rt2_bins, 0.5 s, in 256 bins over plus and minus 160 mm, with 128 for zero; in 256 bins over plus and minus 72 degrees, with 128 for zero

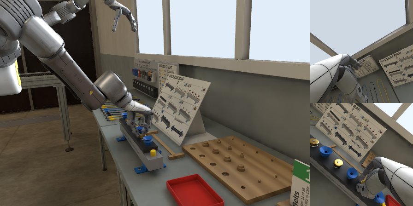R 473 -512 91, 0 1 -100, 100 -10 0, 0, tips 17 40 132, 19 61 133, 7 49 67, -11 47 60. L 674 -27 506, 0 0 -100, -100 0 0, 104, tips 9 10 133, 25 -112 135, 6 -113 135, -11 -113 131. Camera 85 -1242 415, 51 82 -24, 84 -54 -5

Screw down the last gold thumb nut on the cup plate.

0 128 127 128 128 128 128 255 124 108 136 126 145 135 128 128 129 128 128 129 128 127 128 128 128 128 0 128 128 128 128 128 128 128 128 128 128 128 128
